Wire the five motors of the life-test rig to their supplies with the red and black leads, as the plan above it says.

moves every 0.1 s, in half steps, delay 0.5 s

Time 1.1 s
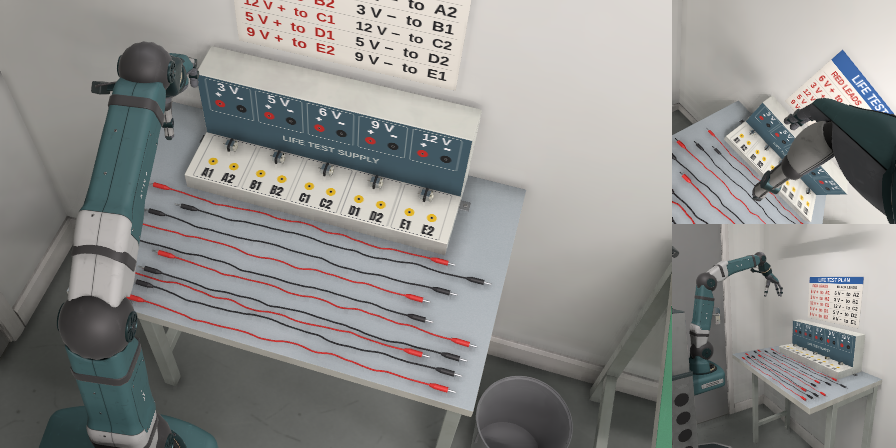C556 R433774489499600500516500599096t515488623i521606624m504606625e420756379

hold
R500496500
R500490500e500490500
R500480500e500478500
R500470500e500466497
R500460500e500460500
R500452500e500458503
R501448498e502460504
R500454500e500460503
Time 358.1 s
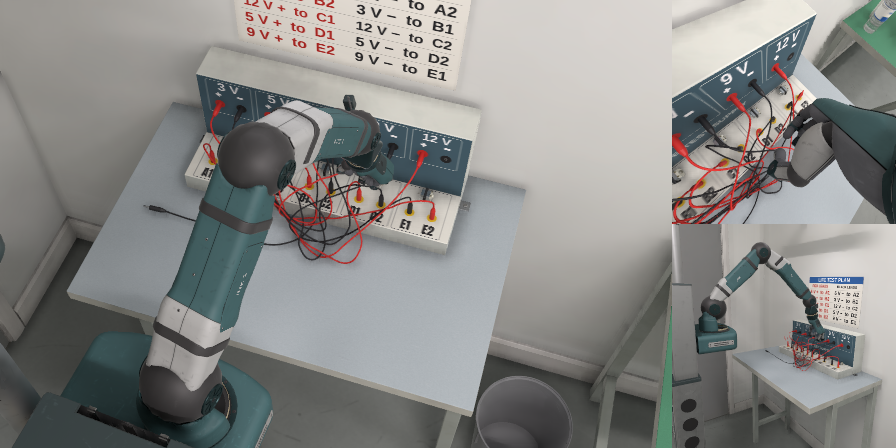C556 R505835497452583528587550503010t518529606i518565607m507543574e473721419

R403518509509466492500
R403518509510464490500
R404518510510464490500
R406518508509466492500
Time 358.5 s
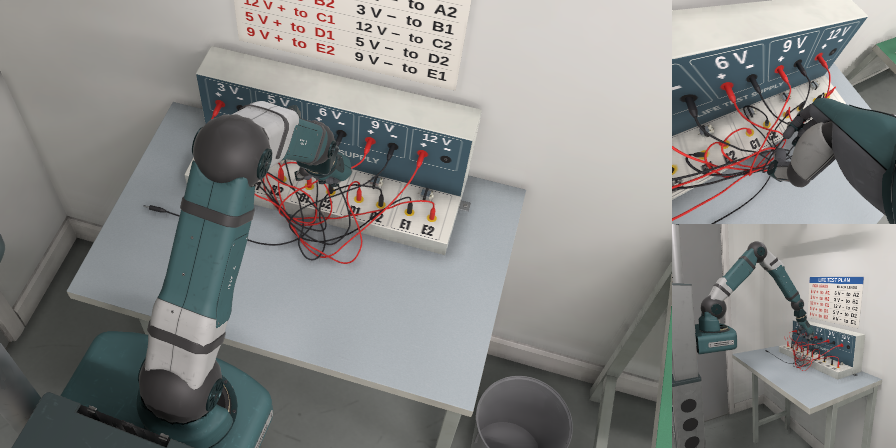C556 R485840499452585519586542529010t518529606i518565607m507543574e465719421

R406518508509466492500
R406518508510466490500
R406520508512466491500
R407520507512466491500
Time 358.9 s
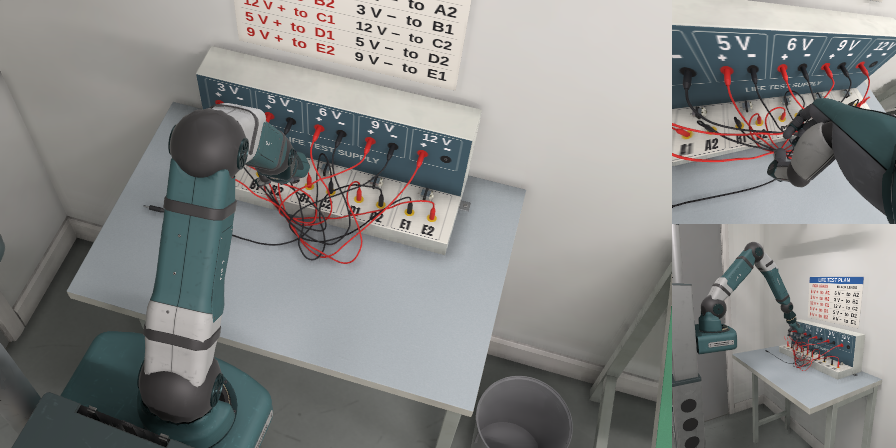C556 R466844501454588512578533554010t518529606i518565607m507543574e457719423

R407518507510466490500
R404518507512466491500
R404518507512466491500
R404522504512466491500
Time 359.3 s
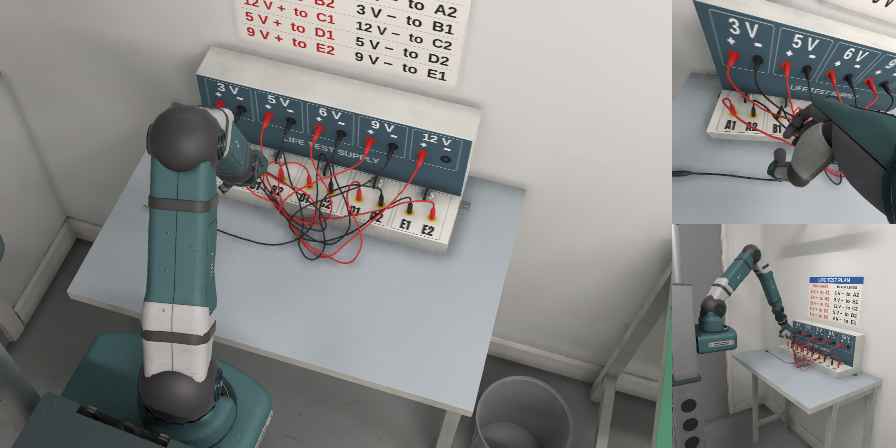C556 R446848502458590507563524574010t518529606i518565607m507543574e450721426

R407534507513468493500
R414550507513470493500
R431568505509476494500
R452578504507484498500
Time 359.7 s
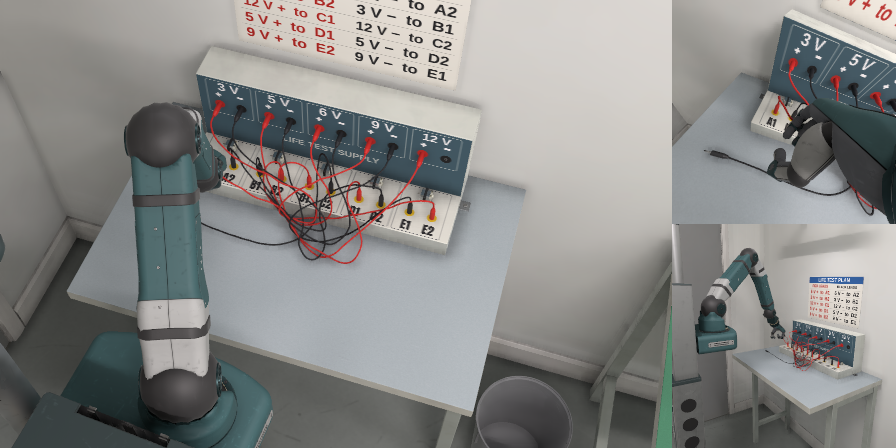C556 R427852504463593504542513590010t518529606i518565607m507543574e441724430

R475574503
R489562502502498501500
R497542500
R500526500
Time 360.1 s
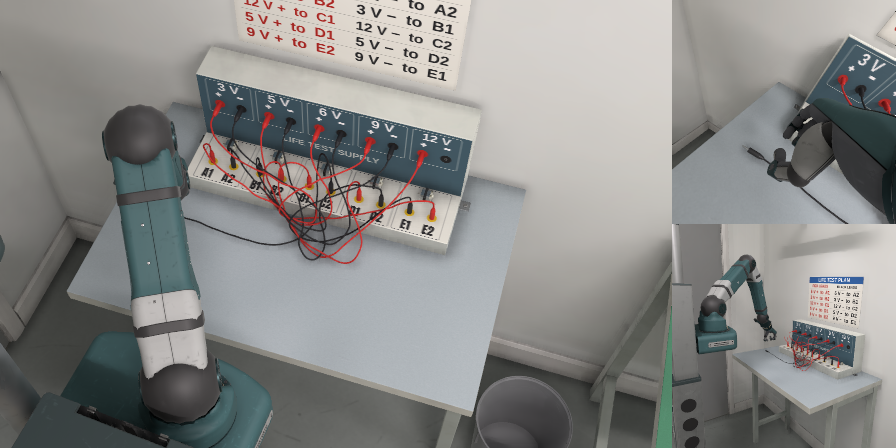C556 R409861506469595504521503598010t518529606i518565607m507543574e431731435

R501514498
hold
hold
hold
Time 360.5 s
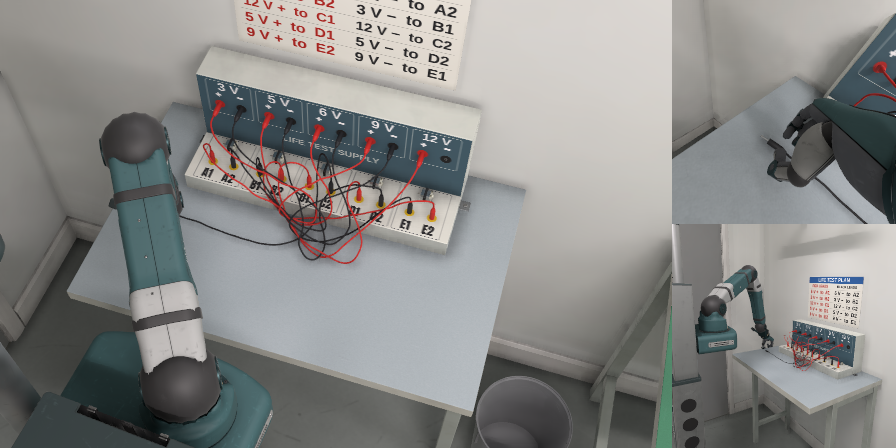C556 R404876507469595504516501599010t518529606i518565607m507543574e426744443

hold
R500508510500492493500
R500518520500486487500
R501522516499490492500
R501518506t500505500i500495500
R500512503
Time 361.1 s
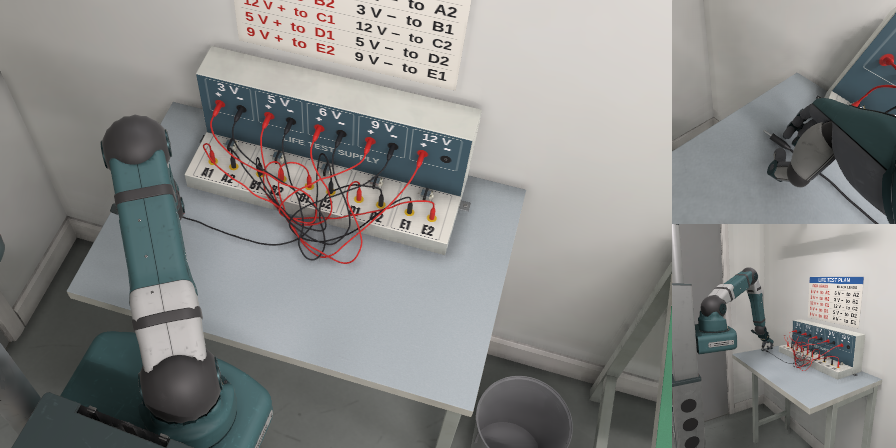C556 R404878506469595505516500599010t518529606i518565607m507543574e426747444

R500510500500500500500
Ri501495500
hold
Rt500502501i501496501
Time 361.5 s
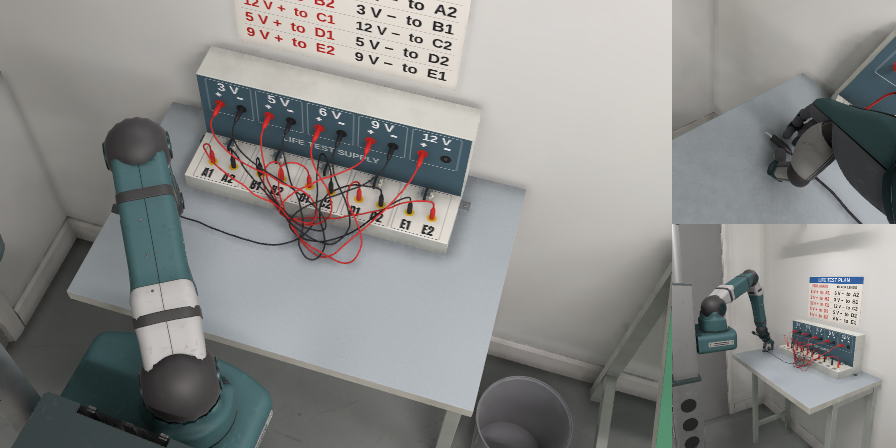C556 R404881509475597502509500600010t518529606i518565607m507543574e426750446

R500506500t500501501i500500501
Rt500503498i500496498m500500499
Rt500509495i501491494m500500497
Rt501513493i502487492
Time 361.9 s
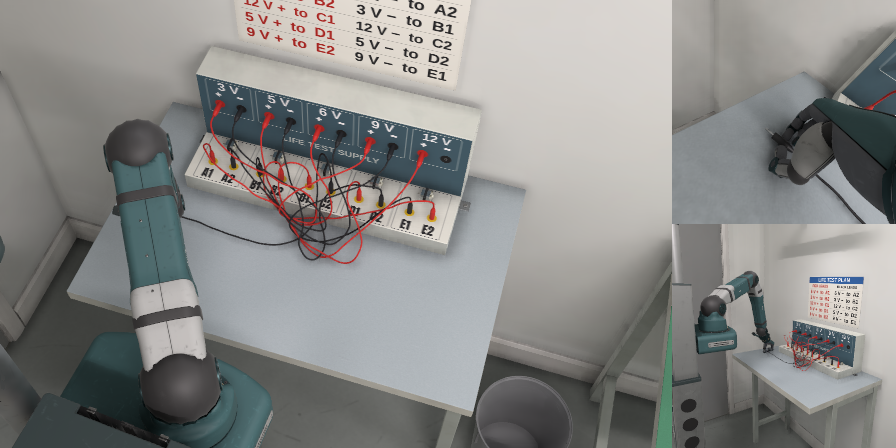C556 R404883509475597502509500600003t518534606i518560607m507543574e426751447

Ri502489494m500500497
Rt501513494i502488494m500500497
Rm500500497
R500500500m500500497
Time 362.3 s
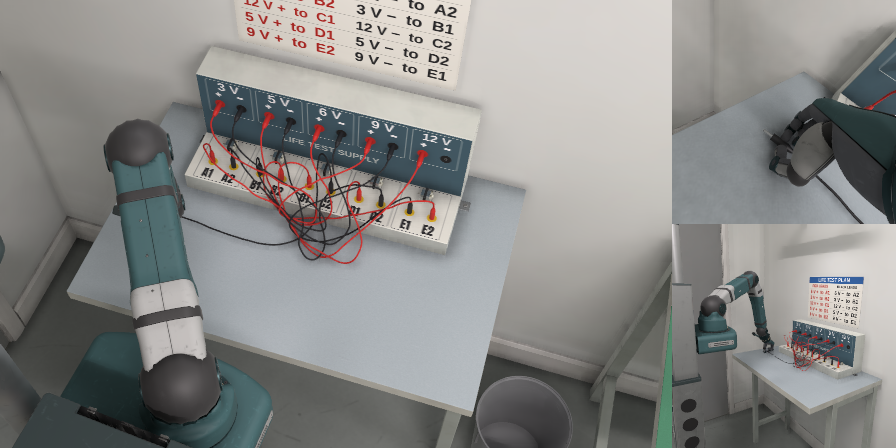C556 R404883509475597502509500600001t518534606i519557608m507543574e426751447

R500496500t503513494m500500497
R500484500
R500466500t503510495i502490494m500500497
R501446498t502505498i501494497m500500497
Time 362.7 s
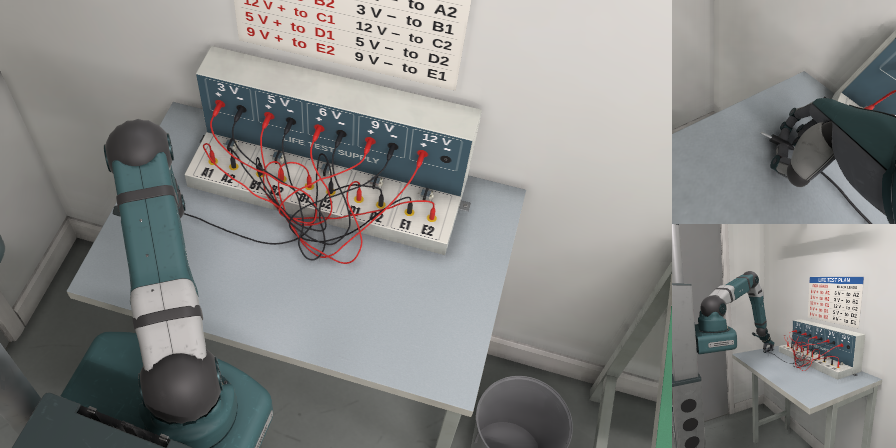C556 R404883509475597502509500600000t518536605i523555607m507543570e426752447

R500422497t501504498i500495497
R504406498499502502500m500501498
R515398497497506500500t501507497i500493496
R534402495494510501500t502509496i501492496m500501499
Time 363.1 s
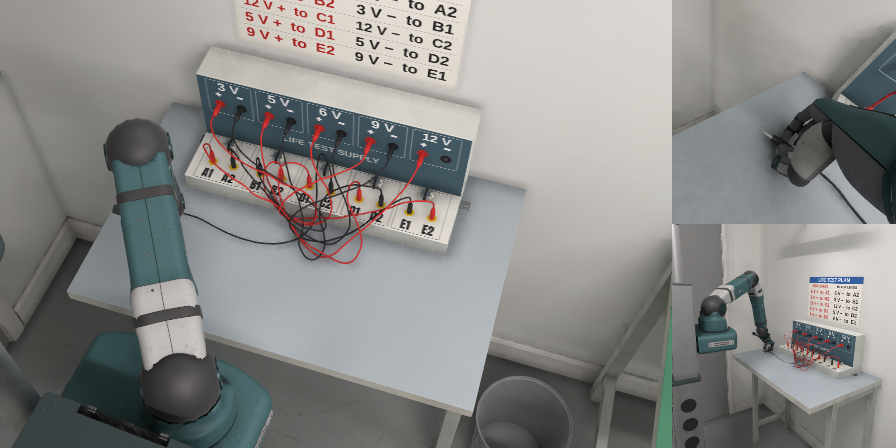C556 R404882510475597502509500600000t517536605i519555607m507543566e426750446

R556414495492518504500t502510495i502491495m500501500
R575430494491524506500t502511494i502490494
R588444494488530506500t502512493i501488492
R596456493487532507500t502513493
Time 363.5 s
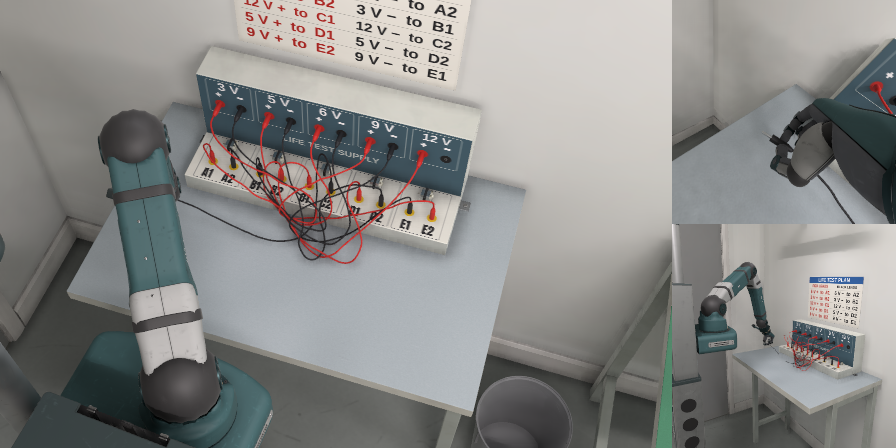C556 R404866509474597503510500599000t518535606i519555607m507544563e428738439

R602464492487534507500t502514492i501486491
R602468492490534507500
R601474489490534507500
R601478489490534507500
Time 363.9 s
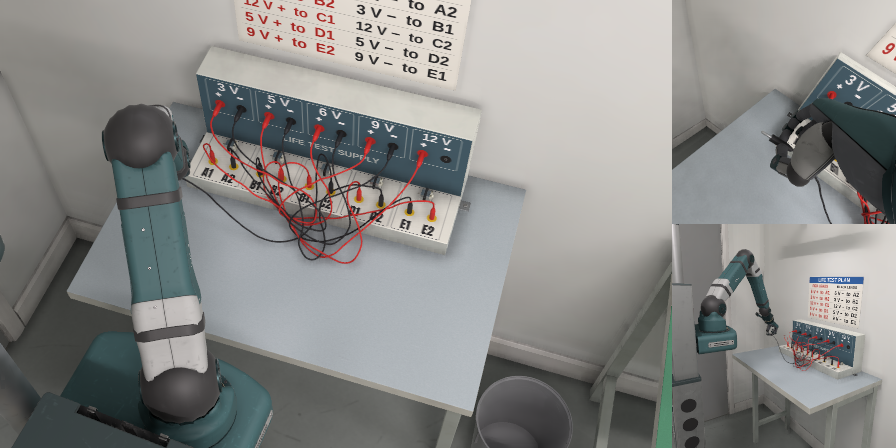C556 R415847508472596501522505597000t518536606i521555608m507545563e435724429

R600484491490534507500
R602488492490534507500
R600494491490534507500
R598498490491534508500
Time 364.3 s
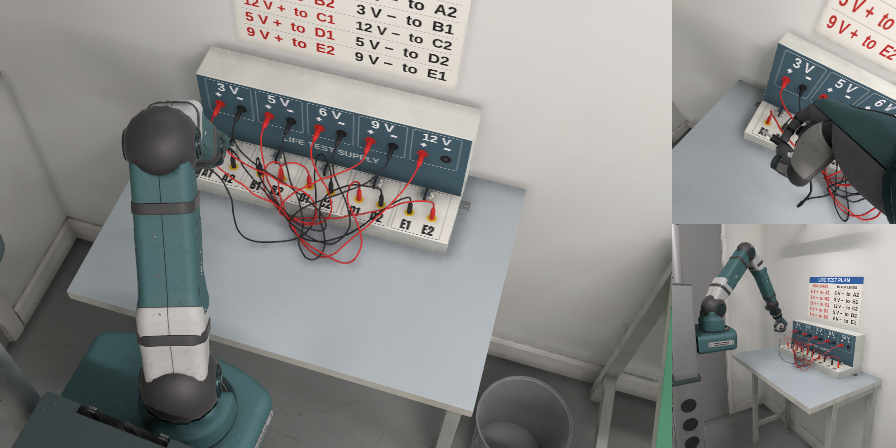C556 R435839506466594501545515588000t518536605i519555608m507545563e443717423

R595500487491534508500
R595498487491534508500
R598496487491534508500
R601496486491534508500t502513494i502488493
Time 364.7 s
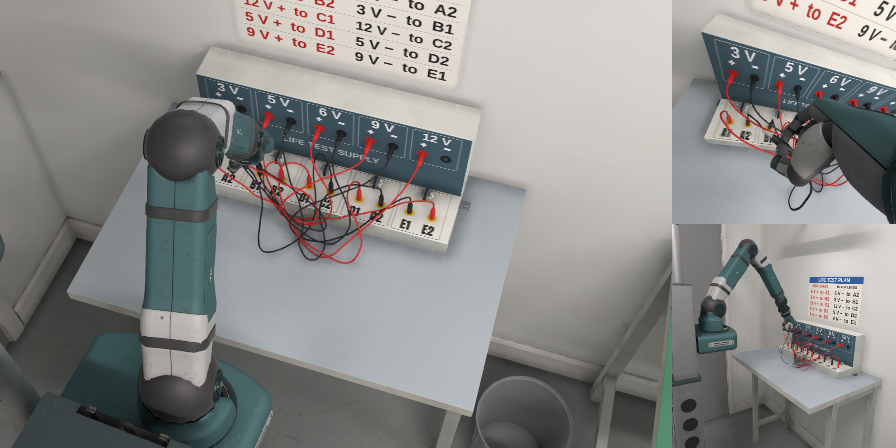C556 R455835504460592503564525573000t518536605i519555608m507545563e451715419

R601498486493534510500
R600500488494534508500
R601500486494534508500t502514492i502486491
R602500485493534510500t502512493i502487492
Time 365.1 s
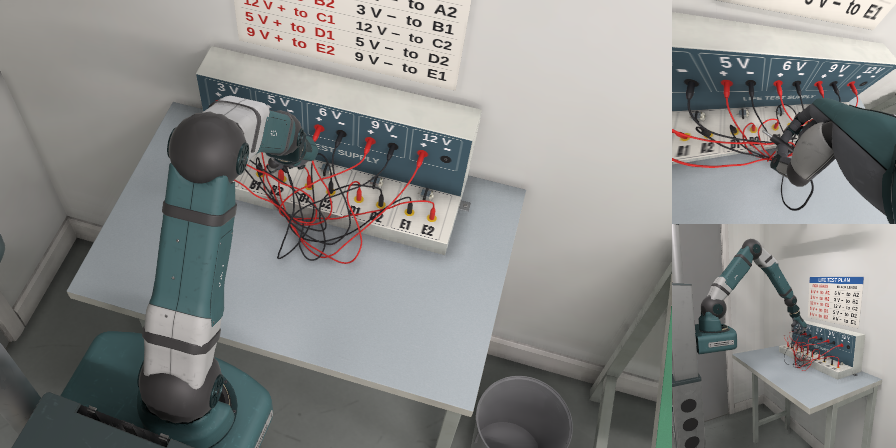C556 R475834501456589508578534552000t518536605i519555608m507545563e459716419

R603496483493534510500t502511494i502488493
R605494484493534510500t502508496i501491494
R605494484493534510500t501506497i501493496
R605498487493532510500t501507496i502492495
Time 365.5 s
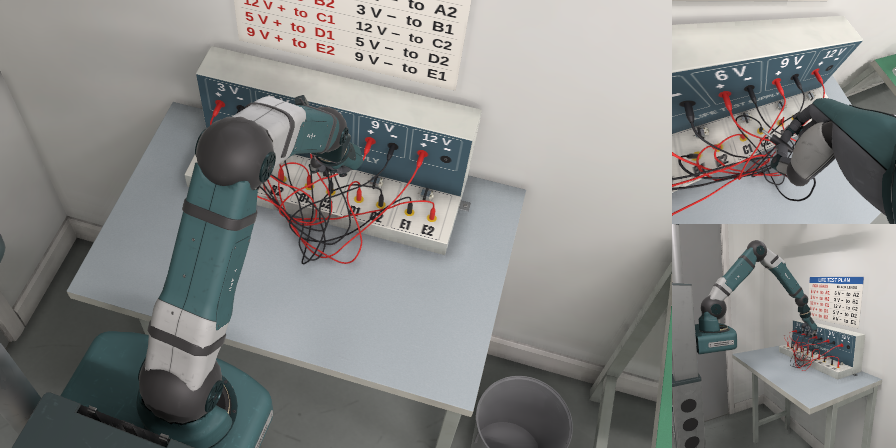C556 R496833499453587515586542528000t518536606i519555608m507545563e467719419

R606502493494532508500t501509495i502491494
R598512500494528508500t501511494i502489493
R584530509495522506500t502512494i502488492
R563546520498514503500t502514493i502486491
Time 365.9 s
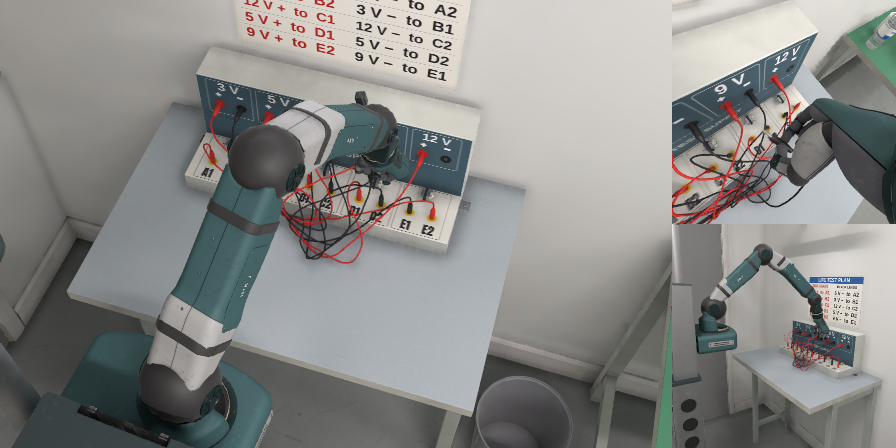C556 R517833496451584523587549503000t518536606i519555608m507545563e477724420

R535548527499506502500t502514492i502486491
R516540525
R507528518
R503516512t502513493i503487492
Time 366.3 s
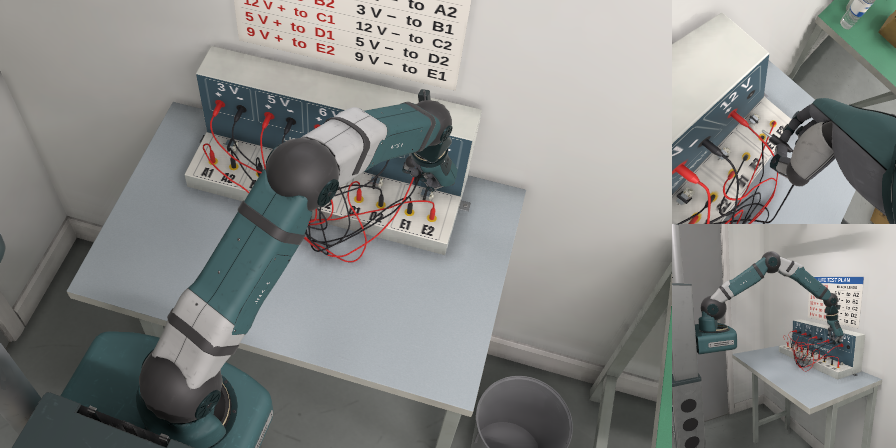C556 R539833495452582530581555480000t519536606i520555608m507545563e489734422

R501508506t501509496i502491495
R499502502501500498500t500506497i501494496
hold
Rt501506497i500493495
